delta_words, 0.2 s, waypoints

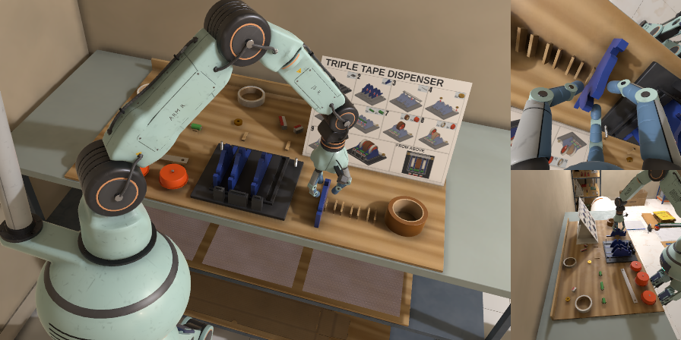R 216 954 937, 0 100 0, -96 0 29, 41, tips 0 -29 146, 24 14 147, -24 14 147. Base. Camera 1035, 2 69 72, 100 -3 0

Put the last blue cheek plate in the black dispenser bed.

R down 7 away 1 tipaway 0 close 22t500512500i489494500m511494500 B499500500
